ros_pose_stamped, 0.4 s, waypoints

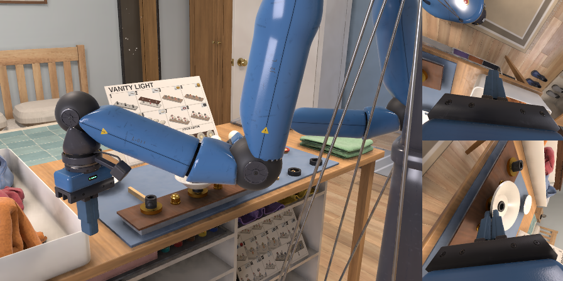R 382 -2 893, 55 47 -70, 53 45 72, 5. L 370 420 929, 0 0 -100, 0 100 0, 0. Base. Camera -226 811 1319, 58 -75 -31, -79 -61 0
right_pose: {position: {x: 0.3817, y: -0.0020, z: 0.8929}, orientation: {x: 0.386, y: 0.836, z: 0.355, w: 0.162}}
right_gripper: {position: 0.0053}
left_pose: {position: {x: 0.3700, y: 0.4204, z: 0.9295}, orientation: {x: 0.001, y: -1.000, z: -0.001, w: 0.001}}
left_gripper: {position: 0.0000}
base: {forward: 0.0000, left: 0.0000, turn_left: 0.000}

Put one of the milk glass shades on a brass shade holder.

right_pose: {position: {x: 0.3815, y: -0.0021, z: 0.8782}, orientation: {x: 0.386, y: 0.835, z: 0.356, w: 0.163}}
right_gripper: {position: 0.0000}
left_pose: {position: {x: 0.3697, y: 0.4202, z: 0.9297}, orientation: {x: 0.000, y: -1.000, z: -0.001, w: 0.001}}
base: {forward: 0.0001, left: 0.0001, turn_left: 0.000}
